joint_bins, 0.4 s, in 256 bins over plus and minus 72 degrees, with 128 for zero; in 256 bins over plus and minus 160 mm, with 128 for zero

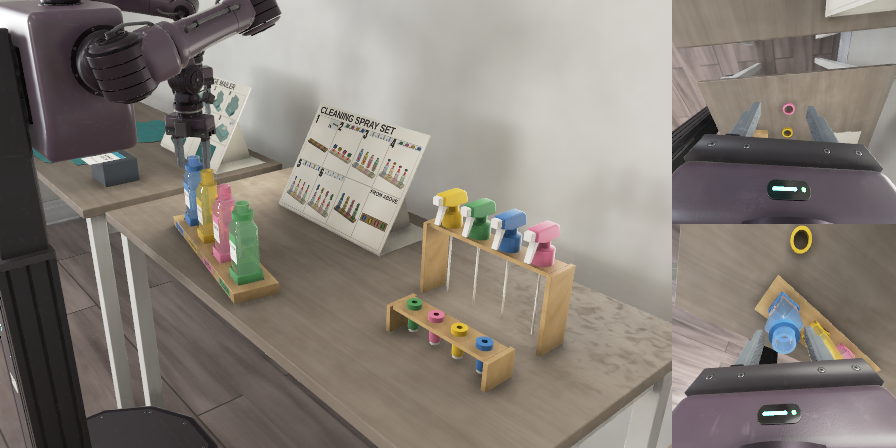R joints 107 -5 -107 103 -68 12 -16, 336 89 176, 0 0 -100, 56 -83 0, 58. L joints 123 59 -126 100 -80 14 27, 478 347 236, 0 0 -100, 98 -17 0, 66. Torso joints 780. Base. Camera -345 -1334 679, 57 72 -40, 78 -62 0

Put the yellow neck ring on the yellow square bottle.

133 131 134 131 124 133 128 134 128 128 128 128 128 128 128 153 128 128 128 128
